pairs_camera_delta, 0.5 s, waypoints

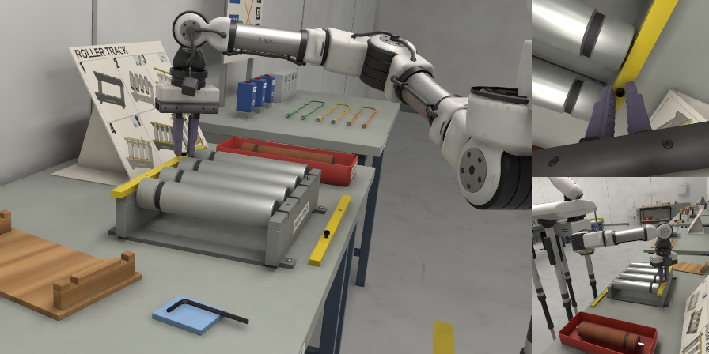R -155 -54 1174, -9 96 28, -92 2 -38, 13. Base. Camera 377, 9 -96 -27

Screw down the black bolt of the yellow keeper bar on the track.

position x=+0 y=+0 z=+0 rotation rx=+1.4 ry=-14.5 rz=-4.2 grip=-13 | base forward=+0 left=+0 turn_left=+0.0
